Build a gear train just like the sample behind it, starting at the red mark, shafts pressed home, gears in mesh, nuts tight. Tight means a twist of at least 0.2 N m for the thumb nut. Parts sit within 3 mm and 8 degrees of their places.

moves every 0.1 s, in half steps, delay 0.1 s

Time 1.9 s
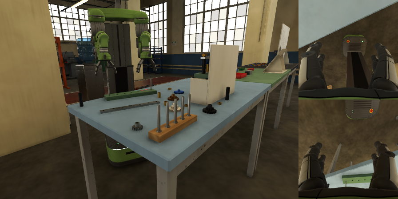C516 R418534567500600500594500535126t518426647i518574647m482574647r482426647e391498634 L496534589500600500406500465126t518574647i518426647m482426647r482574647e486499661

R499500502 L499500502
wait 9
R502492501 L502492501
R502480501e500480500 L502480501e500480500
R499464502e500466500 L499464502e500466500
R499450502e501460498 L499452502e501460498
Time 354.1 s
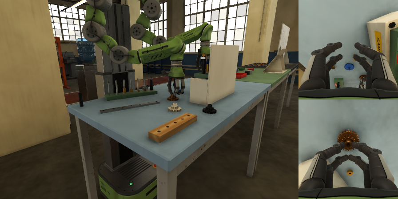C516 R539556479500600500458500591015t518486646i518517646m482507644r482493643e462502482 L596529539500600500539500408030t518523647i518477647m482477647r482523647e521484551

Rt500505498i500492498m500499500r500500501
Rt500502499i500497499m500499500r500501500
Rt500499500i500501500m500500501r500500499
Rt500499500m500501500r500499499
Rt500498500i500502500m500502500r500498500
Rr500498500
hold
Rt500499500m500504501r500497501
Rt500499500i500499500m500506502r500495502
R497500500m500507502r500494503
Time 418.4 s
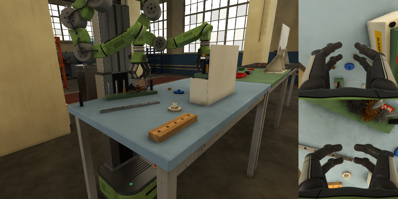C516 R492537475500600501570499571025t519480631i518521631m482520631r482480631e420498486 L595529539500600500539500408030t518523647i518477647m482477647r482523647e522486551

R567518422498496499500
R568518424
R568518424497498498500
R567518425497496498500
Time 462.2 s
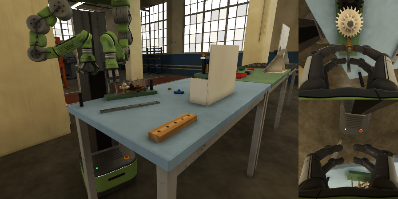C516 R397535540500600500579499561022t518481631i518519630m482519630r482481630e326496521 L447546494502600499541498409014t518516631i518487631m482489630r482511630e452501569

L500526503i500502499e501520506
L500526503497500500500
L500524503i500503499
L500518503
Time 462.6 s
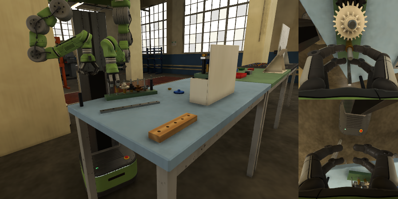C516 R397535540500600500579499561022t518481631i518519630m482519630r482481630e327497521 L447552494501600498541498409014t518516631i518487631m482489630r482511630e453505570

L500510503
Lt500497499
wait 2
Lt500499499i500501499
Lt500501500i500501500
Li500499500m500499500r500501500
Lt500502500i500498500m500498500r500502500
Lt500502500i500497500m500497500r500503500
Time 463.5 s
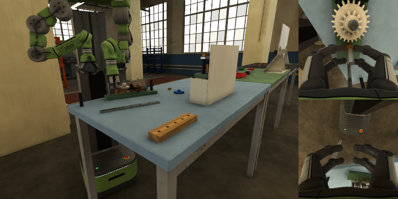C516 R397535540500600500579499561022t518481631i518519630m482519630r482481630e327497521 L447553494501600498541498409016t518518632i518486631m482488630r482512630e453505571

Lt500503500i500496500m500496500r500504500
Lt500505499i500493499m500492500r500508500
Lt500502499
Lr500506500
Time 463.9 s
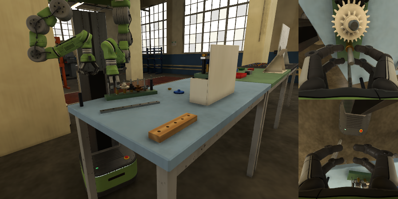C516 R397535540500600500579499561022t518481631i518519630m482519630r482481630e327497521 L447553494501600498541498409026t518522631i518480630m482482630r482518630e453505571

hold
Lt500499500
hold
L502494501
L502484501
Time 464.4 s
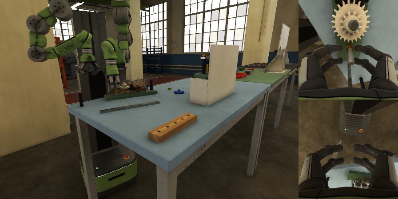C516 R397535540500600500579499561022t518481631i518519630m482519630r482481630e327497521 L447552494501600498541498409026t518521631i518479630m482479630r482521630e453505571

L500470503
L500456503
L499448502
L500444500
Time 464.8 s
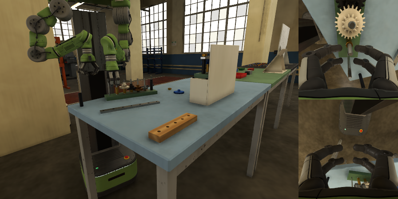C516 R397535540500600500579499561022t518481631i518519630m482519630r482481630e327497521 L447542494501600497541497409026t518521631i518479630m482479630r482521630e452502570

L502444501
L506442499
L517454487503496500500
L536472472503488500500
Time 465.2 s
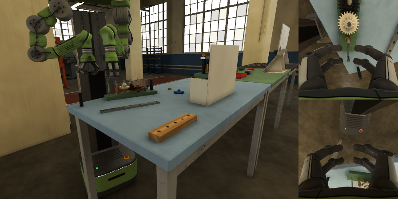C516 R397535540500600500579499561022t518481631i518519630m482519630r482481630e327497521 L449532492502600499543498410026t518521631i518479630m482479630r482521630e452496567

L555488456503482502500
L569496446502480504500
L579500454500476503500
L586506474500472500500
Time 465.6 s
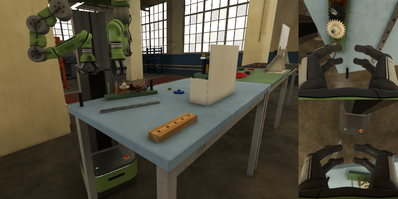C516 R397535540500600500579499561022t518481631i518519630m482519630r482481630e327497521 L465531482499600501558501418026t518521631i518479630m482479630r482521630e456493556

L590512502500470500500
L591514525498468499500
L590516539498466499500
L589516541500468497500
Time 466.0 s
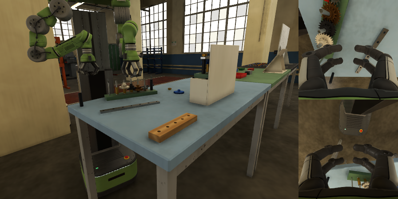C516 R397535540500600500579499561022t518481631i518519630m482519630r482481630e327497521 L482534486499600500574501432026t518521631i518479630m482479630r482521630e461495556

L589516541501468498500
L589516538501468498500
L589516538500468497500
L590516536500468497500
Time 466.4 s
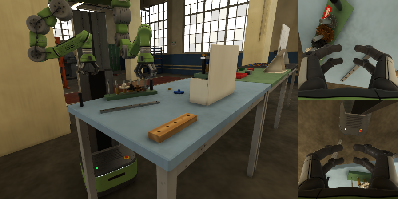C516 R397535540500600500579499561022t518481631i518519630m482519630r482481630e327497521 L504538495499600500589501454026t518521631i518479630m482479630r482521630e466497559

L589516538500468500500
L590514539501468498500
L589516538501468498500
L589516538500468497500
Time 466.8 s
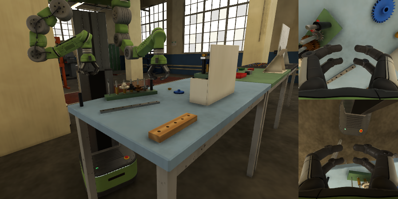C516 R397535540500600500579499561022t518481631i518519630m482519630r482481630e327497521 L523542503499600500597501477026t518521631i518479630m482479630r482521630e473499559

L589516538500468497500
L587516537501468498500
L581522532501474498500
L568532522500482497500
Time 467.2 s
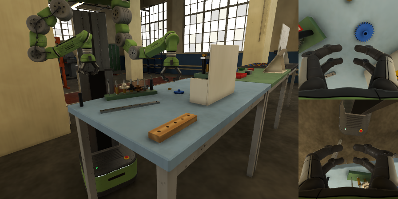C516 R397535540500600500579499561022t518481631i518519630m482519630r482481630e327497521 L540546510499600501600501496026t518521631i518479630m482479630r482521630e483499558

L552540513
L537542507498498499500
L525536503
L516526502
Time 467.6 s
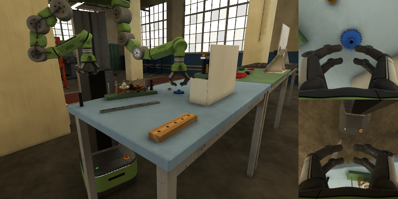C516 R397535540500600500579500561022t518481631i518519630m482519630r482481630e327497521 L549555512498600500600502501026t518521631i518479630m482479630r482521630e488499557

Re501500498 L509514502e503488500
L502504501
hold
hold
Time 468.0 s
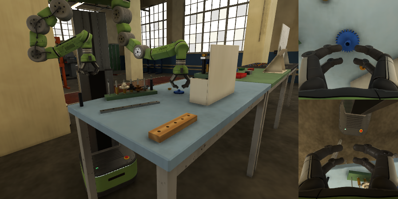C516 R397535540500600500579500561022t518481631i518519630m482519630r482481630e327497521 L550557512499600500600501500026t518521631i518479630m482479630r482521630e488498557

hold
hold
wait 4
L497506500500502500500t500499500i500501500m500501500r500499500
L497512500500504500500t500497499i500504499m500504499r500496499
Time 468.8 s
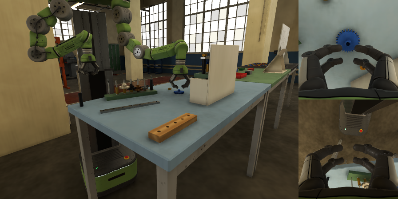C516 R397535540500600500579500561022t518481631i518519630m482519630r482481630e327497521 L550557512499600500600501500026t518521631i518479630m482479630r482521630e488498557

L496514502500506500500t500499500i500501500m500501500r500499500
L496514502t500497499i500503499m500503499r500497499
L496516502500504500500t500500501i500500501m500499501r500500501
L497516500t500499499i500502499m500502499r500498499
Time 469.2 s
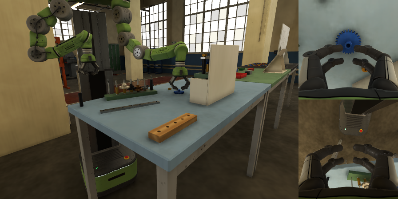C516 R397535540500600500579500561022t518481631i518519630m482519630r482481630e327497521 L550560512499600500600501497021t518519630i518481630m482482630r482519630e488499557

L497514500498502499500t500501501i500500501m500499501r500501501
L499512502
Lr500501501
hold
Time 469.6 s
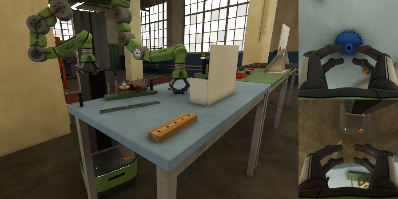C516 R397535540500600500579500561022t518481631i518519630m482519630r482481630e327497521 L550564512499600500600501495022t518519631i518481631m482481630r482519631e488499558

hold
hold
L499500502
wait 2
Lt500497500i500503500m500503500r500497500
Lt500494500i500505500m500505500r500495500
Li500505500r500495500
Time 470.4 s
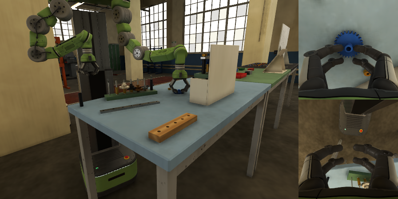C516 R397535540500600500579500561022t518481631i518519630m482519630r482481630e327497521 L550564512499600500600501495017t518517631i518483631m482483631r482517631e488500558

Lt500496500i500505500m500505500r500495500
Lt500502500i500500499m500505500r500495500
Lt500502499i500500499m500505500r500495500
Lm500505500r500495500
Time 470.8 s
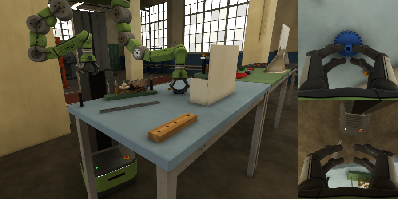C516 R397535540500600500579500561022t518481631i518519630m482519630r482481630e327497521 L549564512499600500600501495016t518516631i518484631m482489631r482511631e488499558

Lm500505500r500495500
Lm500505500r500495500
Lt500498499i500501499m500501499r500499499
Lt500496499i500505498m500503498r500497498
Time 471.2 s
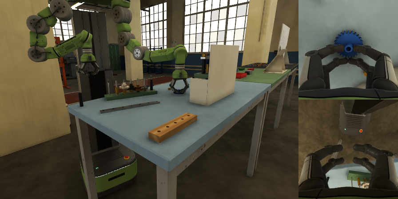C516 R397535540500600500579500561022t518481631i518519630m482519630r482481630e327497521 L550564512499600500600501495017t518517630i518484630m482493631r482507631e488500558

Lt500495498i500507497m500505496r500495496
Lt500493497i500511495m500509494r500491494
Lt500492496i500512494m500510493r500490493
Lt500491496i500513494m500511494r500489494
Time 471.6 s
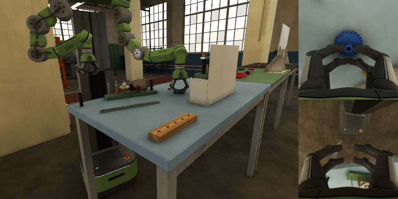C516 R397535540500600500579500561022t518481631i518519630m482519630r482481630e327497521 L550564512499600500600501495013t518514630i518486630m482494629r482506629e488500558

hold
hold
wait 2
L499498502
L499496502
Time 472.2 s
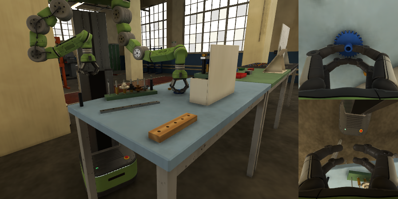C516 R397535540500600500579500561022t518481631i518519630m482519630r482481630e327497521 L550564512499600500600501495012t518514630i518486630m482494630r482506630e488499558

L499492502
L499490502
L497490500
L497490500
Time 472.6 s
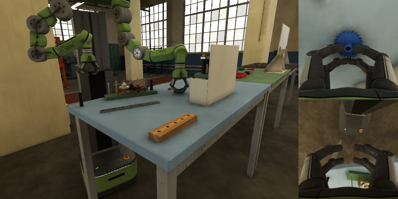C516 R397535540500600500579500561022t518481631i518519630m482519630r482481630e327497521 L549562512499600500600501496012t518514630i518485631m482494630r482506630e487499558

L499488502
L500490503
L499494502
hold
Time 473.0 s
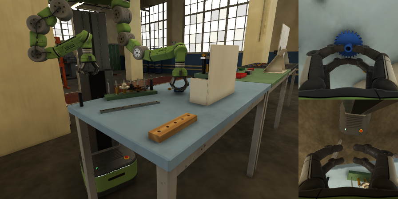C516 R397535540500600500579500561022t518481631i518519630m482519630r482481630e327497521 L549561512499600500600501495012t518514630i518485631m482494630r482506630e487499558

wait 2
L497490500
L493482500
L488476499
L484470498
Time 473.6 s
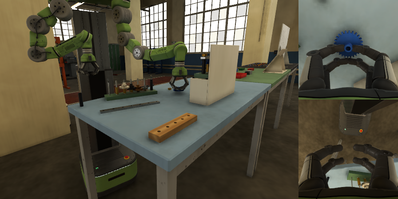C516 R397535540500600500579500561022t518481631i518519630m482519630r482481630e327497521 L548558511500600499600500496012t518514630i518485631m482494630r482506630e487499558

L480462497
L478456496
L476448495
L474444495502500501500
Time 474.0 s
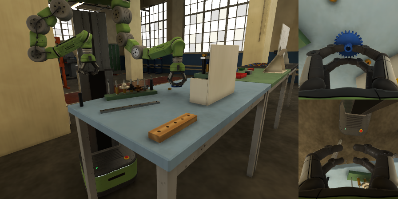C516 R397535540500600500579500561022t518481631i518519630m482519630r482481630e327497521 L544550510500600499600500495012t518514630i518485631m482494630r482506630e484497558

L470440493
L465444494
L456452492502498501500
L447462491503496502500
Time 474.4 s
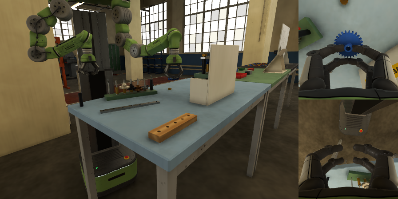C516 R397535540500600500579500561022t518481631i518519630m482519630r482481630e327497521 L536537509500600500600500496012t518514630i518486631m482494630r482506630e481494558

L440472491503494502500
L435480487502494504500
L435482487502494504500
L434484489502494504500
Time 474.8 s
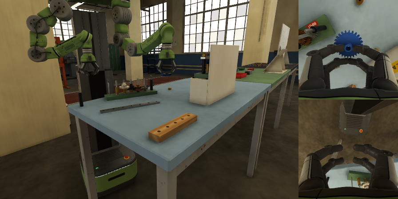C516 R397535540500600500579500561022t518481631i518519630m482519630r482481630e327497521 L523532506499600501600501501012t518514630i518486631m482494630r482506630e475493560

L434484489502494501500
L434484489502494501500
L434486489502494504500
L434490489502494504500
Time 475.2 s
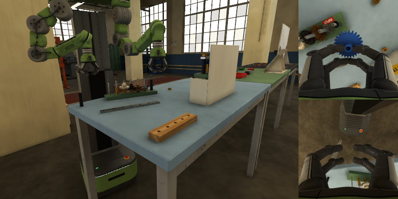C516 R397535540500600500579500561022t518481631i518519630m482519630r482481630e327497521 L509529503498600502600502505012t518514630i518486631m482494630r482506630e468491561

L435494487
L433496486
L432498488
L432498488
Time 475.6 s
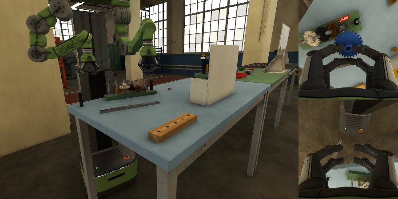C516 R397535540500600500579500561022t518481631i518519630m482519630r482481630e327497521 L496528500497600503600503507012t518514630i518486631m482494630r482506630e463491563

L434500489
L435500487
L435500487
L434500489
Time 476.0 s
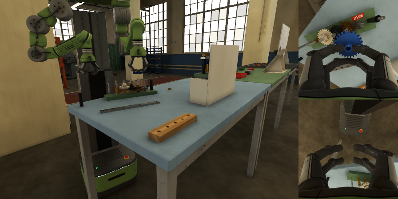C516 R397535540500600500579500561022t518481631i518519630m482519630r482481630e327497521 L480528497497600503600502507012t518514630i518486631m482494630r482506630e460491564

L434500489
L434500489
L434500489
L438498489
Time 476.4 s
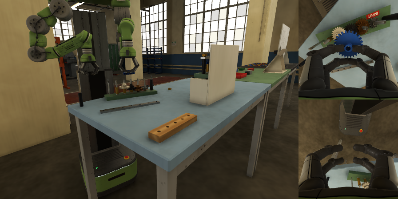C516 R397535540500600500579500561022t518481631i518519630m482519630r482481630e327497521 L466528494497600503600502507012t518514630i518486631m482494630r482506630e456491564

L445498490
L453502490
L460504493
L469504495
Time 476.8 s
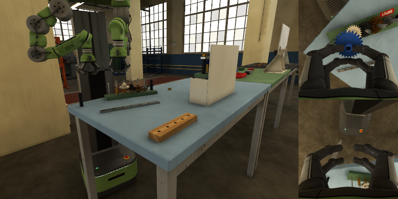C516 R397535540500600500579499561022t518481631i518519630m482519630r482481630e327497521 L455529491497600503600503507012t518514630i518486631m482494630r482506630e454492562

L480510497
L487518501
L494518501
L500516503
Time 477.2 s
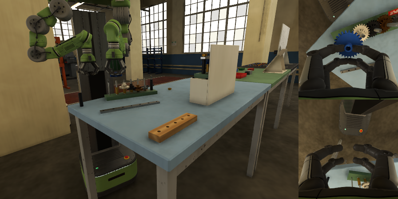C516 R397535540500600500579499561022t518481631i518519630m482519630r482481630e327497521 L452531491497600503600503507012t518514630i518486631m482494630r482506630e454495561

L500508503
hold
hold
hold
hold
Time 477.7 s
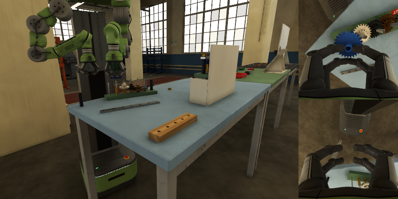C516 R397535540500600500579499561022t518481631i518519630m482519630r482481630e327497521 L452533491497600503600503507012t518514630i518486631m482494630r482506630e454496562

hold
L503500502
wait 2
L500498503
hold
L500500503
L499504502
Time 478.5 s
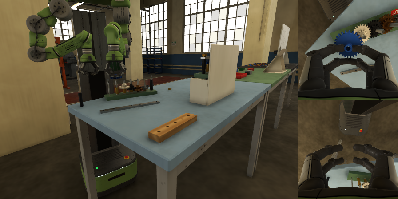C516 R397535540500600500579499561022t518481631i518519630m482519630r482481630e327497521 L452533491497600503600503507012t518514630i518486631m482494630r482506630e454496562

L497508500
L500508500
L500508503e499498504
L500508503
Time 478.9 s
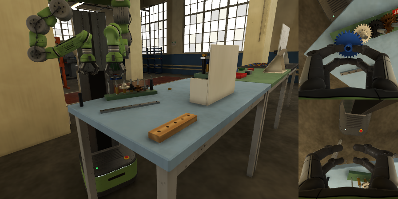C516 R397535540500600500579499561022t518481631i518519630m482519630r482481630e327497521 L452535491497600503600503507012t518514630i518486631m482494630r482506630e454497562

L500506503
L500504503
Re500502500 L502504501e500494503
L502506501
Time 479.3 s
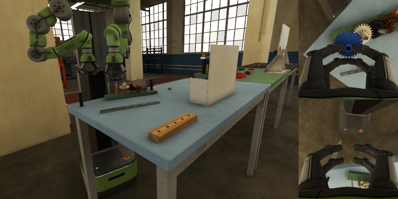C516 R397535540500600500579499561022t518481631i518519630m482519630r482481630e327497521 L452537491497600503600503507012t518514630i518486631m482494630r482506630e454496562

L500504503
Re500502500 L499506502e499498504
L500508503
L500510503
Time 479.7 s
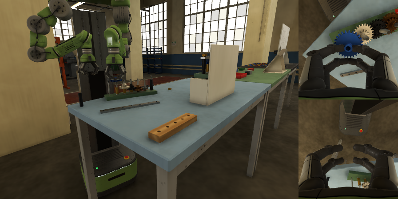C516 R397535540500600500579499561022t518481631i518519630m482519630r482481630e327497521 L452538491497600503600503507012t518514630i518486631m482494630r482506630e454496563

L500508503
L500504503
hold
hold
L500506503i500514492r500489493
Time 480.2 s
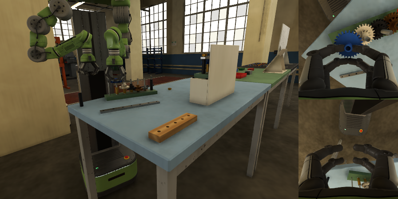C516 R397535540500600500579499561022t518481631i518519630m482519630r482481630e327497521 L452539491497600503600503507012t518514630i518486631m482494630r482506630e454497563

L500514503500502500500
L500516503
L500516503
L500516503
